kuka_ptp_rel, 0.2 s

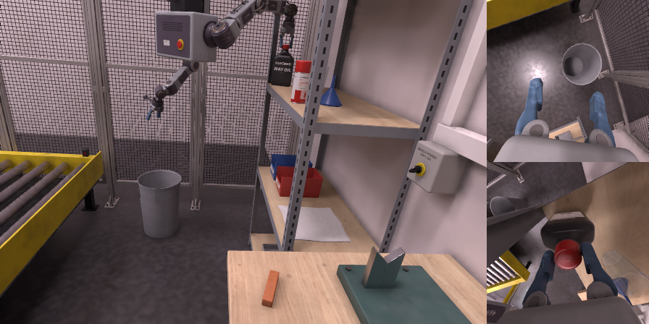R joints 133 0 5 49 34 -83 -69, 515 -246 1455, 1 0 -100, 62 -79 0, 38. L joints 53 5 2 111 33 50 -57, 9 334 970, -8 37 -93, 98 20 0, 72. Torso joints 803. Base. Camera -973 -1262 1468, 71 59 -39, 67 -74 8

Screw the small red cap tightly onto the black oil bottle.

R: PTP_REL {A1 -1.41, A2 -0.41, A3 0.10, A4 -2.55, A5 4.18, A6 -1.35, A7 7.75}
R: GRIP(33.5)
